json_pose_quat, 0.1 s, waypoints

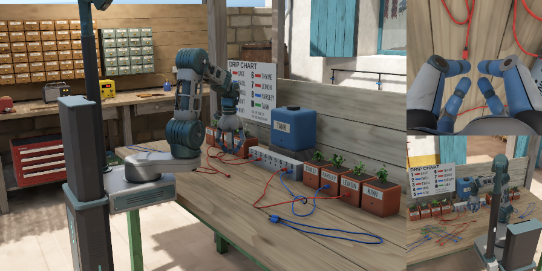R 487 58 963, 1 0 -100, 80 -60 1, 23, tips 0 -21 158, 21 0 157, 0 21 158, -21 0 158. Base. Camera -435 -1427 1466, 45 86 -24, 88 -48 -3
{"arm": {"position": [0.487, 0.058, 0.963], "rotation": [0.003, 0.895, 0.447, 0.002], "gripper": 0.023, "thumb": [0.000, -0.021, 0.158], "index": [0.021, 0.000, 0.157], "middle": [0.000, 0.021, 0.158], "ring": [-0.021, 0.000, 0.158]}, "base": [0.000, 0.000, 0.000]}

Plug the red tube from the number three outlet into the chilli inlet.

{"arm": {"position": [0.468, 0.052, 0.968], "rotation": [0.000, 0.920, 0.392, 0.000], "thumb": [0.000, -0.022, 0.158]}}
